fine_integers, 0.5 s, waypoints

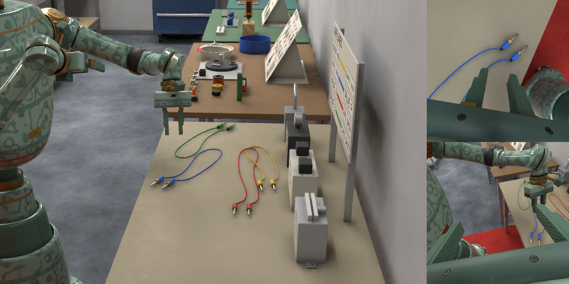R 429 -127 390, -14 90 -40, 97 21 13, 110. L 568 133 145, 18 -31 -93, -86 -50 0, 30. Base. Camera 1413 -1515 851, -37 85 -37, 92 40 0
42875,-12736,38997,-12605,-17140,-9777,11000,56805,13307,14507,25304,-14549,4655,3047,0,0,0

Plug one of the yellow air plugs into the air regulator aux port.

42934,-12759,38976,-12602,-17139,-9778,11000,56855,13283,14484,25308,-14552,4643,3047,3881,1254,-74
